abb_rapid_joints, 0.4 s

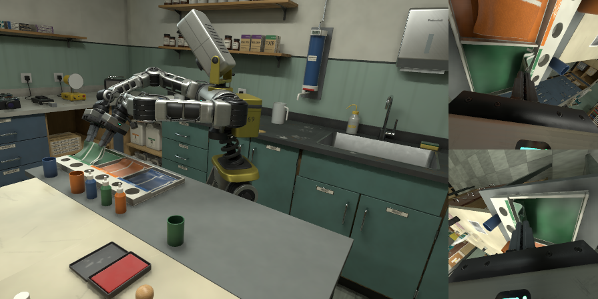R joints 106 39 -120 85 -61 40 81, 572 -133 86, 31 47 -83, -65 -53 -54, 2. L joints 90 -4 -95 78 58 -93 29, 514 -60 86, 52 20 -83, 65 53 54, 2. Torso joints 428. Base. Camera 380 1145 466, -30 -90 -31, -95 29 7
T_ROB_R: MoveAbsJ [106.4,38.9,-119.8,85.2,-61.1,40.2,80.7], vmax, fine, tool0;
T_ROB_R: g_MoveTo 2.4;
T_ROB_L: MoveAbsJ [90.4,-4.1,-94.9,77.9,58.4,-93.0,28.6], vmax, fine, tool0;
T_ROB_L: g_MoveTo 2.4;
Set_torso [428.3];
Set_base [0.0,0.0,0.0];

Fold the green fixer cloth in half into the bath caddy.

T_ROB_R: MoveAbsJ [105.1,44.8,-121.5,92.1,-64.9,33.0,80.6], vmax, fine, tool0;
T_ROB_R: g_MoveTo 0.0;
T_ROB_L: MoveAbsJ [88.6,-8.0,-98.3,78.6,54.6,-94.8,33.6], vmax, fine, tool0;
T_ROB_L: g_MoveTo 0.0;
Set_base [-0.2,0.0,0.0];
